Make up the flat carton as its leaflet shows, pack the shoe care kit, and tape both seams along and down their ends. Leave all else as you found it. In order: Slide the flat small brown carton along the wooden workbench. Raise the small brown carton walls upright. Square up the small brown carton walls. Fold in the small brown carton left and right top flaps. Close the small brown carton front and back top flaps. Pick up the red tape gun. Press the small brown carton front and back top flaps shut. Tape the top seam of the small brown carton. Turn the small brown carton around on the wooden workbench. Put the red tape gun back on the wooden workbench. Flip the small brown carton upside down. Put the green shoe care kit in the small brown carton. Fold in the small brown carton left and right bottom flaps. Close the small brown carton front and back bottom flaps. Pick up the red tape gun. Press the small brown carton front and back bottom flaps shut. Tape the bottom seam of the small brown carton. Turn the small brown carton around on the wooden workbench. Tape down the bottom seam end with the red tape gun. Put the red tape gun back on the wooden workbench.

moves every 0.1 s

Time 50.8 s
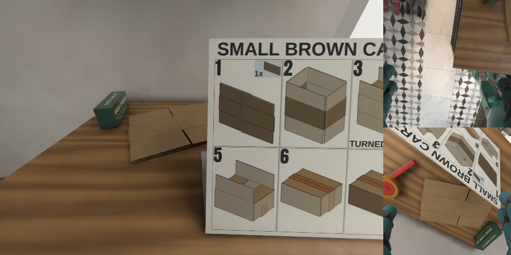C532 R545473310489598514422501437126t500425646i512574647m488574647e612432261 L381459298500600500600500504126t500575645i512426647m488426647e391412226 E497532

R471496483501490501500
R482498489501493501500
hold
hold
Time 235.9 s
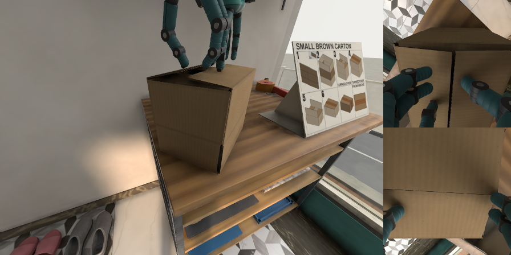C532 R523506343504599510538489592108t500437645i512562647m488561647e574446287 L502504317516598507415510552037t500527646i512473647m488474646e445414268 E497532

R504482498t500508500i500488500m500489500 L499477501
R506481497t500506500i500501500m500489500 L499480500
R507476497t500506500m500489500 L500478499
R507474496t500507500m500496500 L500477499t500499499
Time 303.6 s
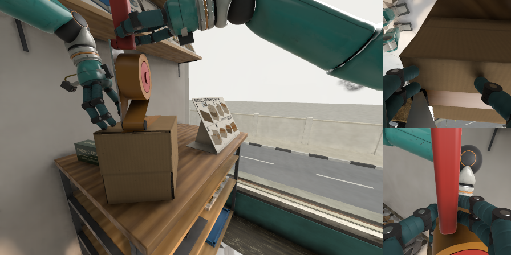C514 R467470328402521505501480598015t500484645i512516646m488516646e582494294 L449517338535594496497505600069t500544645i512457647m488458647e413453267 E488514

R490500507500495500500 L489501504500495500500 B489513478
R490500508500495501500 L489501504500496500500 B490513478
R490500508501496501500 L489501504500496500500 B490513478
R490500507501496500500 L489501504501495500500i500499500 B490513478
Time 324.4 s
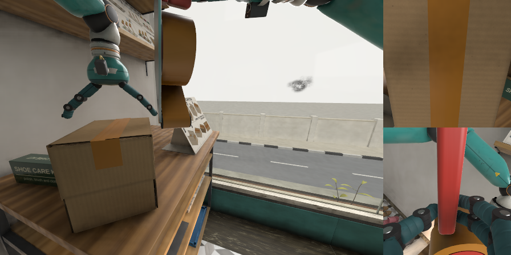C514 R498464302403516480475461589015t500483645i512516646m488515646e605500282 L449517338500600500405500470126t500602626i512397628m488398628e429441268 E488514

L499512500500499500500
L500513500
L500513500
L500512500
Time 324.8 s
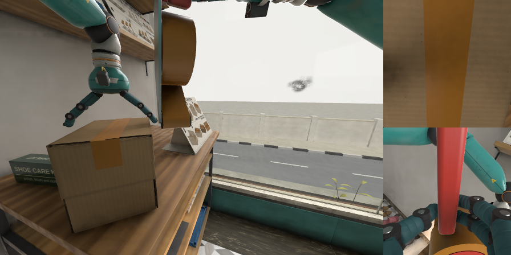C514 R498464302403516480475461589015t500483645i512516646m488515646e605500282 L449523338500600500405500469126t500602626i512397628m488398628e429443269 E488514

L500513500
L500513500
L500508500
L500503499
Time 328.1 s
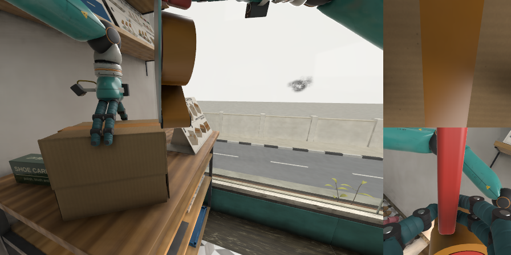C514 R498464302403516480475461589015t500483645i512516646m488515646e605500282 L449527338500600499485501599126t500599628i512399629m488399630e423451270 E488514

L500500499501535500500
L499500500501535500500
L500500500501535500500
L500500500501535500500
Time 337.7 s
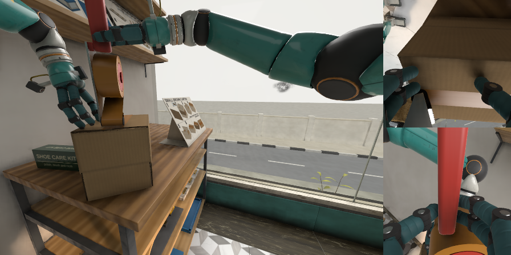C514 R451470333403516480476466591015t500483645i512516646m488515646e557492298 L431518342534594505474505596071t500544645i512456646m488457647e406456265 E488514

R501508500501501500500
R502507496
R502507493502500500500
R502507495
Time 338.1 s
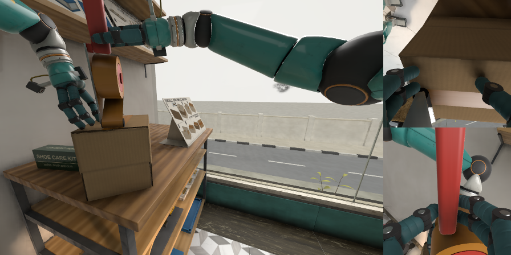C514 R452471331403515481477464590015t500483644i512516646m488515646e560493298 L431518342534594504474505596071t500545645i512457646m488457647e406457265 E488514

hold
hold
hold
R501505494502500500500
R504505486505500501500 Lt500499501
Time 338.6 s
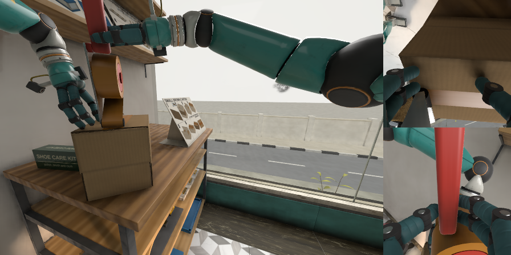C514 R453471329403515481477462590015t500484644i512516646m488516646e561495297 L431518342534594504474505596071t500545645i512457646m488457647e406456265 E488514

R505505483506500502500
R505504483506500503500
R506504482507500503500
R507505483509499503500
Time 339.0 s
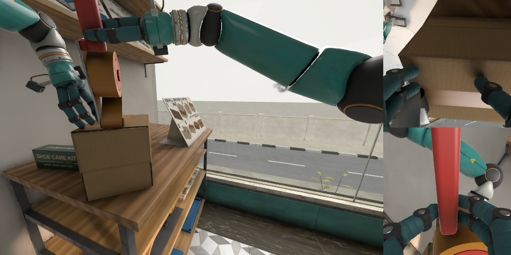C514 R455473321402513483479452585015t500484644i512516646m488516646e567500295 L431517342534594505474505596070t500544646i512456647m488457647e406456265 E488514

R506506483510499504500
R505506483509499504500
R506507483510499504500
R507507483510499504500
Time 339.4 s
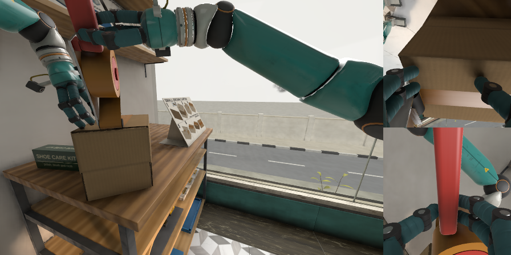C514 R458475313402510484481439577015t500484644i512516646m488516646e572506293 L431517342534594505474505596071t500544646i512456647m488457647e406456265 E488514

R507508483509499503500
R506508483509499503500 Lt500500499
R506511484511499504500
R506515485512499505500
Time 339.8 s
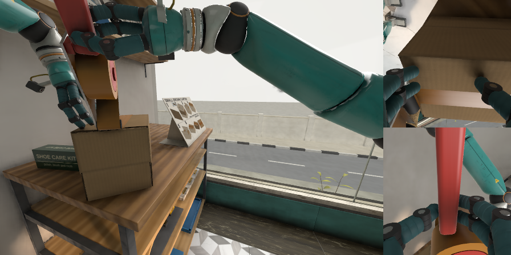C514 R461479306402508484484427566015t500484644i512516646m488516646e577512289 L431518342534594505474505596071t500544645i512456647m488457647e406456265 E488514

R506517486512500505500e512517488
R505519486512500504500
R505519487512500504500
R504519487513500504500
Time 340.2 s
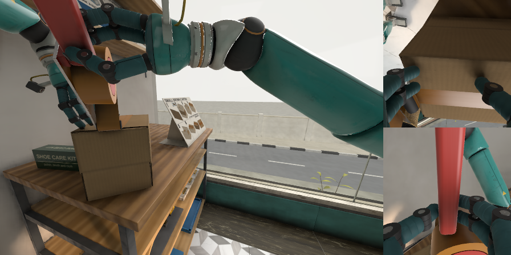C514 R463486298401504485489415551015t500484644i512516646m488516646e582520284 L431518342534594504474505596070t500545645i512457647m488457647e406456265 E488514

R505519487513500504500 Lt500500501
R506519487512500505500 Li500500501
R505518487512500505500
R504518486513499505500
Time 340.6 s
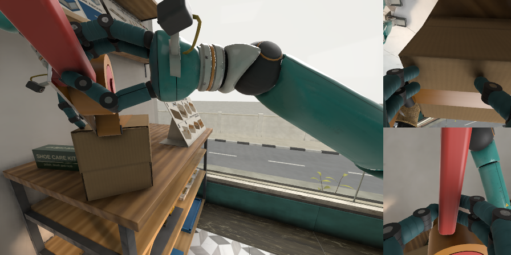C514 R466494292401500485495406535015t500483644i512517646m488515646e585529276 L431517342534594505473505596070t500544646i512457647m488457647e406456265 E488514

R503517489513499505500
R502520493512500504500
R501520496512500504500
R501521497512499504500 Lt500502500
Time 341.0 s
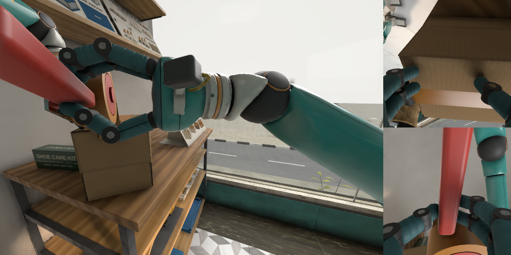C514 R467502288401497484500402518015t500483644i512517646m488515646e586536268 L431517342534594505473505596070t500544646i512456647m488457647e406456265 E488514

R501521498512500505500
R501521498512500505500
R501522498512500504500t500526487i500475489m500482493
R501521498512500504500
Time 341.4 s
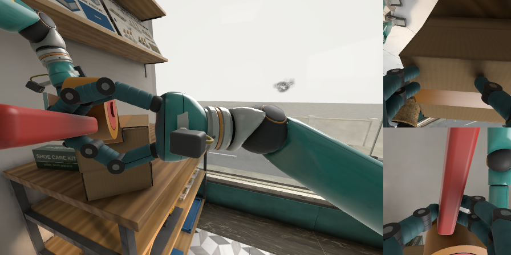C514 R468511286402493483506400502016t500483644i512518647m488514646e584543260 L431518342534594505473505596070t500544646i512457647m488457647e406456265 E488514

R501521498513500505500
R500521498513500505500
R501522498513500505500
R501520499512500505500
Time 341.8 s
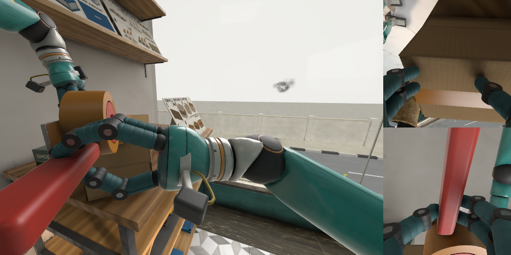C514 R469520284402490481513402485016t500483644i512518647m488514646e582549251 L431518342534594505473505596070t500544646i512457647m488457647e406456265 E488514

R501513500508500503500i500474488
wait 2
Lt500502500i500499500
hold
R499502502502500501500
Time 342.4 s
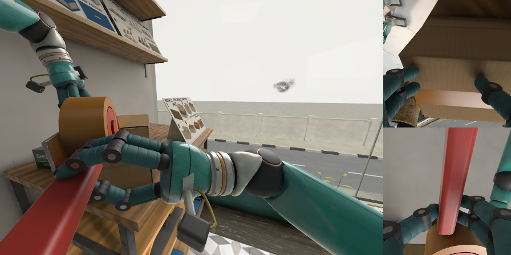C514 R469524283402489481515403479016t500483644i512518647m488514646e581550248 L431518342534594505473505596070t500544645i512457646m488457647e406456265 E488514

R499505502503499501500
R499506502503499502500
R499506502503499502500
R499506502503499502500 Li500500501
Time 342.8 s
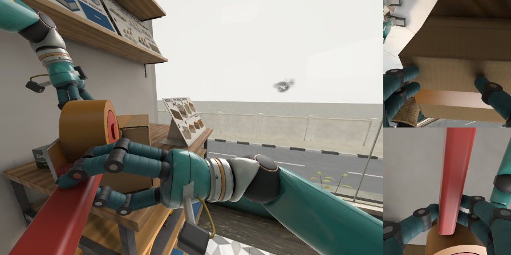C514 R469527283403488479517404476016t500483644i512518647m488515646e580551247 L431518342534594505473505596070t500544645i512457646m488457647e406456265 E488514

R499506502
R499507503502499501500
R500508503
R500508503 Li500500502
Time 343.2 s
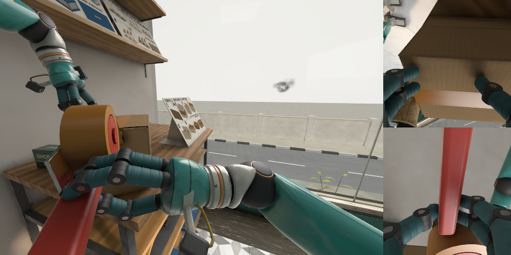C514 R469530283403487478518405474015t500483644i512517647m488515647e579552246 L431518342534594505473505596070t500544645i512457646m488457647e406456265 E488514

R499508502
R498508502
R498508502501500500500 Lt500502500
R499507503 Li500499501
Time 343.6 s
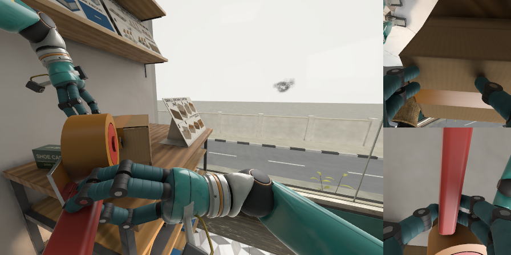C514 R469533283403487478518405473015t500483644i512517647m488515647e578553244 L431518342534594505474505596071t500545645i512457647m488457647e406456265 E488514

R499508503
R499508503
R499508503
R499508503
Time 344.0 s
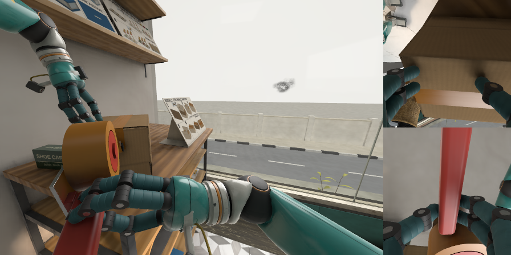C514 R469537283403488478518406473015t500483644i512517647m488515647e577553243 L431518342534594504474505596071t500545645i512457647m488457647e406456265 E488514

R499508503
R499504504501500501500 Li500498501
Lt500501500
R499500503500500500500
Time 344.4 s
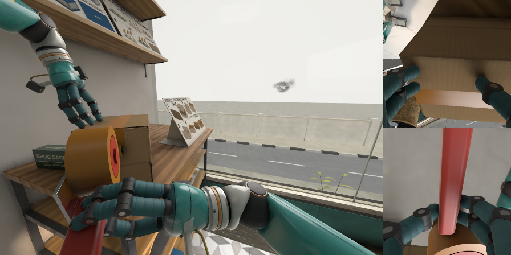C514 R469539283403487478519406472015t500483644i512517647m488515647e577554242 L431518342534594505473505596071t500545645i512457647m488457647e406456265 E488514

hold
R499498502499500500500e503498504
R500491501495500499500
R500483500490501497500
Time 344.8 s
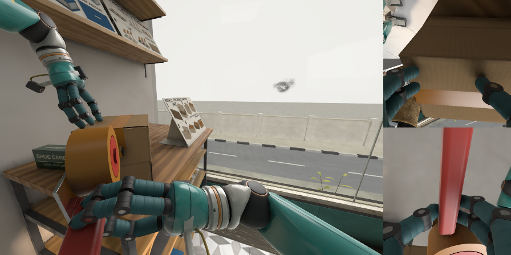C514 R469538283403487478518405476015t500483644i512517647m488515647e578553243 L431518342534594505473505596071t500545645i512457647m488457647e406456265 E488514

R500479499488501497500 Li500498501
R500478499488501497500 Lt500500501
R500478499488501497500
R500478499488501497500
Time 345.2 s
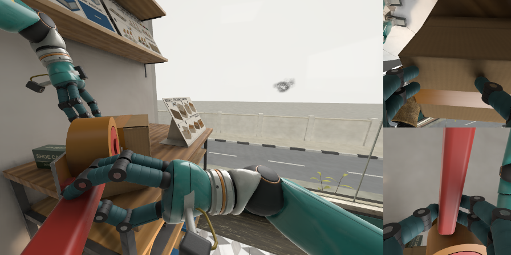C514 R469529283402488483513401494016t500483644i512517647m488515647e582551246 L431518342534594505473505596071t500544646i512456647m488457647e406456265 E488514

R497477504487500497500
R495475509486500496500
R495475511486500495500
R496476511486500495500 Lt500501500
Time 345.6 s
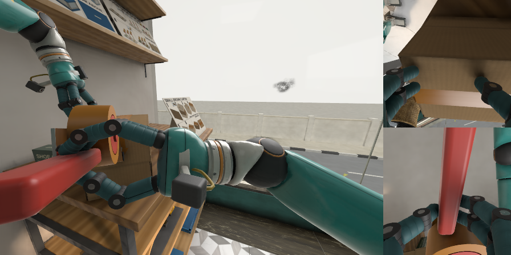C514 R468519285401491485506401516016t500483644i512517647m488515647e585546254 L431518342534594505473505596071t500544646i512456647m488457647e406456265 E488514

R496477512486500495500
R496477512486500495500
R497476512486500495500t500525488i500474488m500482492e506476528
R497476512486501495500 Li500499501
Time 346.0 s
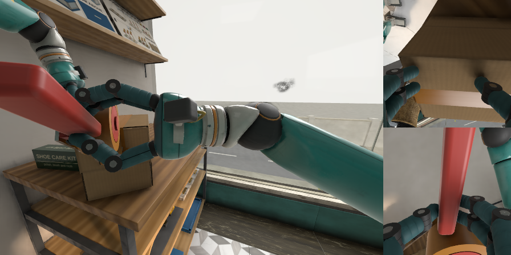C514 R467509290401496487498407538016t500483645i512517647m488515647e587537266 L431518342534594505473505596071t500544646i512456647m488457647e406456265 E488514

R497475512486501495500 Lt500501499
R497476511486500495500
R501476510486500495500
R505477510487501495500
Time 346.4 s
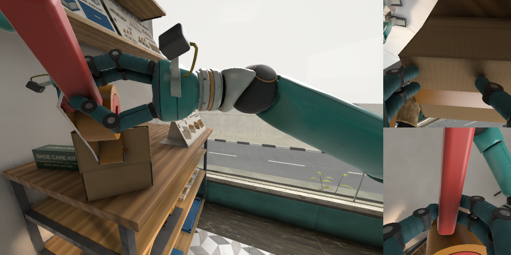C514 R466499295401502487491419557016t500483645i512517647m488514647e588526276 L431518342534594504474505596071t500545645i512456647m488457647e407456265 E488514

R507478509487502496500
R508479509487501496500
R508479509486501496500 Lt500500501
R507478509487501496500
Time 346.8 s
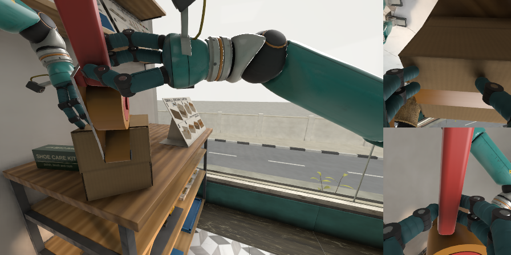C514 R470490299401506489488433574016t500483645i512517647m488515647e592517282 L431518342534594504474505596071t500545645i512456646m488457647e407456265 E488514

R507479508487501496500
R509479510487502496500
R521480511489505497500
R532480512493508500500
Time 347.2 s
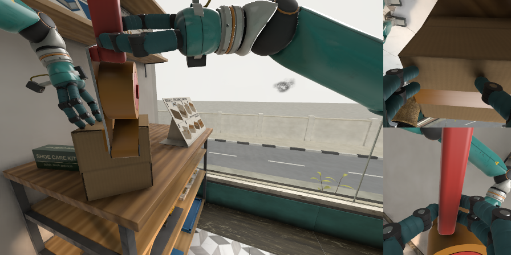C514 R475481302401510491487450586016t500483645i512517647m488515647e597507284 L431518342534594505473505596071t500544646i512456647m488457647e406456265 E488514

R538481512494510501500
R537482512494511501500 Li500500501
R536481511494511501500
R536481511494510500500
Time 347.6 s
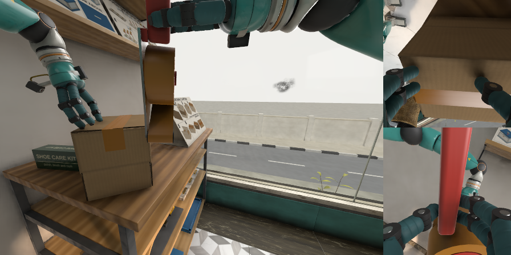C514 R492473307401508506502459591016t500483645i512517647m488515647e612500277 L431518342534594505473505596071t500544646i512456647m488457647e406456265 E488514

R537481512494510500500
R538481512494510501500
R537480512494510501500e528475477
R535478513494511501500 L500508499
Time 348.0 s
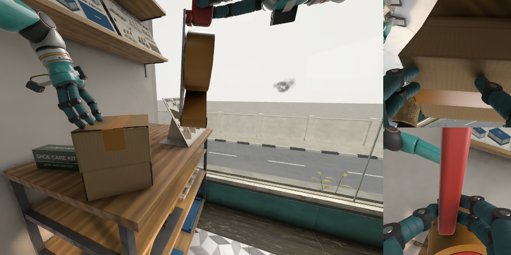C514 R508464312403509520516468593015t500483645i512517647m488515647e624490268 L431517342534594505473505596071t500544646i512456647m488457647e406456265 E488514

R535479514495511500500 L501501496
R535480515495510500500 L501493493
R536480514494510501500 L502485491
R538480512494511501500 L502478491
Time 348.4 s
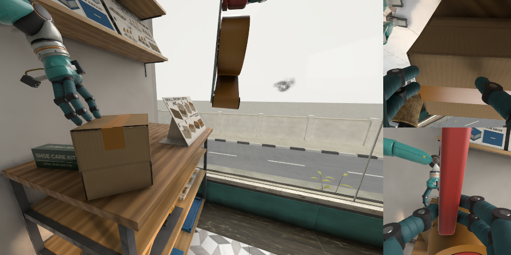C514 R524455318407511535531477592015t500483645i512517647m488515647e633480257 L431514339534594505474505596071t500545646i512456647m488457647e403452262 E488514

R538481511494511500500 L503479491i500500499
R537481513494510500500 L503481491
R537481513494510500500 L503482492
R535483511494510501500 L502483493
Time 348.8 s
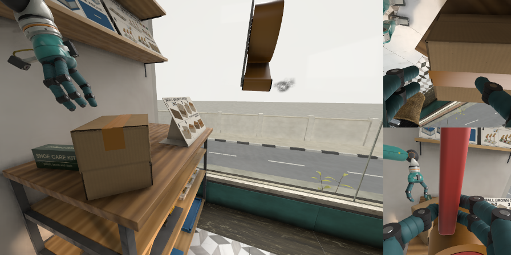C514 R541447323413515548546486588015t500483645i512517647m488515647e637473248 L432505335534594505474504596071t500545646i512456647m488457647e401446258 E488514

R522489506496506501500 L501489495
R508496502499502500500
hold
hold
